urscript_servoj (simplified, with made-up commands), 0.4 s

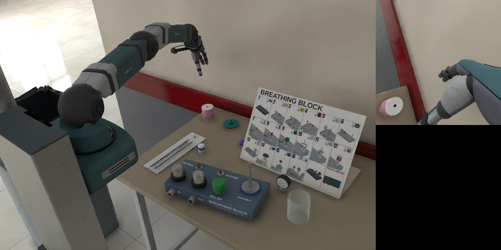R joints -18 79 31 32 -16, 819 257 268, 9 -15 -98, 85 52 0, 96, tips 15 -12 123, 21 106 124, 4 106 125. Torso joints 871. Base. Camera -354 -816 996, 58 61 -54, 66 -74 -12
servoj([-0.3203, 1.3809, 0.5362, 0.5596, -0.2864])
rq_move(0)
set_thumb([0.015, -0.012, 0.123])
set_index([0.021, 0.106, 0.124])
set_middle([0.004, 0.106, 0.125])
set_torso([0.871])
set_base([0.000, 0.000, 0.0000])

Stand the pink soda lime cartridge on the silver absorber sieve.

servoj([-0.3205, 1.3889, 0.5317, 0.5567, -0.2861])
set_thumb([0.016, -0.012, 0.123])
set_torso([0.842])
